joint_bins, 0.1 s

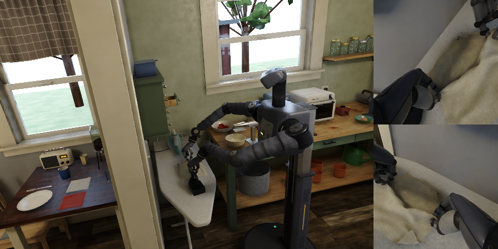R joints 55 74 -81 84 114 -29 -14, 527 -403 896, -7 34 -94, 98 17 -1, 0, tips 17 39 123, 17 53 124, 7 45 62, -10 43 56, -22 42 51. L joints 65 -17 -92 59 29 -75 71, 536 -198 899, 2 12 -99, -98 21 1, 0, tips 16 -40 123, 17 -55 124, 7 -45 63, -10 -43 56, -22 -42 51. Torso joints 775. Camera 763 1162 1794, -14 -92 -36, -98 19 -10

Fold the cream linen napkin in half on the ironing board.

129 130 129 130 127 126 130 0 128 126 129 128 130 129 128 128 129 128 128 129 128 128 128 129 130 130 133 129 127 128 0 128 131 129 128 126 129 128 128 128 128 128 128 128 128 128 128
